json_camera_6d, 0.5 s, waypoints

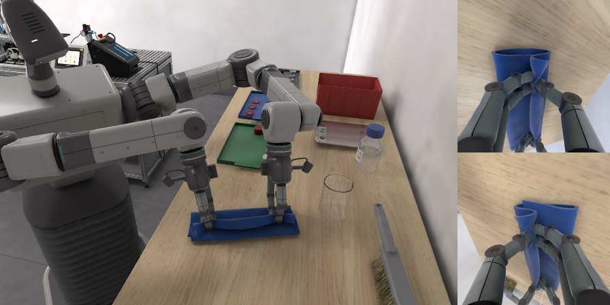R -49 163 788, 20 96 20, -7 -19 98, 0, tips 0 -10 146, 12 6 146, -12 5 148. L 121 151 802, 2 98 20, 7 20 -98, 0, tips 0 9 146, 12 -8 146, -12 -7 147. Camera 602, 0 -84 -55
{"right": {"position": [-0.049, 0.163, 0.788], "rotation": [-0.977, 0.213, -0.025, -0.067, -0.191, 0.979], "gripper": 0.000, "thumb": [0.000, -0.010, 0.146], "index": [0.012, 0.006, 0.146], "middle": [-0.012, 0.005, 0.148]}, "left": {"position": [0.121, 0.151, 0.802], "rotation": [0.997, -0.031, 0.070, 0.074, 0.196, -0.978], "gripper": 0.000, "thumb": [0.000, 0.009, 0.146], "index": [0.012, -0.008, 0.146], "middle": [-0.012, -0.007, 0.147]}}

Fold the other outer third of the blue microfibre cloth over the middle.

{"right": {"position": [-0.050, 0.149, 0.797], "rotation": [-0.989, 0.148, -0.010, -0.081, -0.483, 0.872], "gripper": 0.039, "thumb": [0.000, -0.032, 0.145], "index": [0.012, 0.031, 0.147], "middle": [-0.012, 0.029, 0.146]}, "left": {"position": [0.122, 0.141, 0.815], "rotation": [0.997, -0.039, 0.064, 0.075, 0.482, -0.873], "gripper": 0.041, "thumb": [0.000, 0.032, 0.145], "index": [0.012, -0.030, 0.146], "middle": [-0.012, -0.030, 0.146]}}
